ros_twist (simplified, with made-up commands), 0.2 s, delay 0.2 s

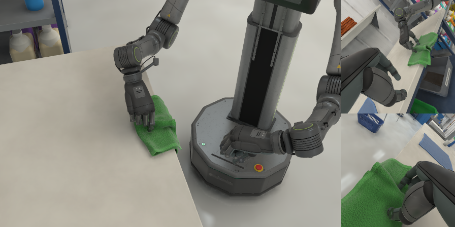R 672 -202 21, 0 0 -100, 63 77 0, 32, tips 18 22 148, 18 92 149, 7 52 87, -12 49 77, -26 46 70. L 749 142 140, 18 -34 -92, 0 94 -34, 14, tips 18 -34 148, 18 -78 149, 8 -52 88, -12 -48 78, -25 -47 71. Camera 1467 323 1120, -59 -32 -74, -48 87 1

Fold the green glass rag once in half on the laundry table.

right_twist: {linear: {x: 0.076, y: -0.070, z: -0.004}, angular: {x: 0.04, y: -0.02, z: -0.06}}
right_gripper: {position: 0.031}
right_thumb: {thumb_x: 0.000, thumb_y: 0.000, thumb_z: 0.000}
right_index: {index_x: 0.000, index_y: 0.000, index_z: 0.000}
right_middle: {middle_x: 0.000, middle_y: 0.000, middle_z: 0.000}
right_ring: {ring_x: 0.000, ring_y: -0.005, ring_z: 0.008}
right_little: {little_x: 0.000, little_y: 0.000, little_z: 0.000}
left_twist: {linear: {x: 0.001, y: -0.001, z: -0.001}, angular: {x: 0.00, y: 0.00, z: 0.00}}
left_gripper: {position: 0.014}
left_thumb: {thumb_x: 0.000, thumb_y: 0.000, thumb_z: 0.000}
left_index: {index_x: 0.000, index_y: 0.000, index_z: 0.000}
left_middle: {middle_x: 0.000, middle_y: 0.000, middle_z: 0.000}
left_ring: {ring_x: 0.000, ring_y: 0.000, ring_z: 0.000}
left_little: {little_x: 0.000, little_y: 0.000, little_z: 0.000}
